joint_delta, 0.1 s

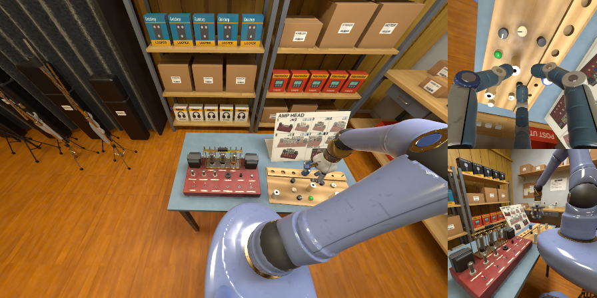R joints 77 25 41 119 -23 44 -9, 347 -262 168, 0 1 -100, 97 -23 0, 28, tips 0 -22 146, 19 11 146, -19 11 146. Torso joints 596. Base. Head 0 52. Camera 15 151 793, 61 0 -79, 0 -100 0

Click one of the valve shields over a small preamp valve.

R493555457460462487493501t500500500i500500500m499500500 B500500500
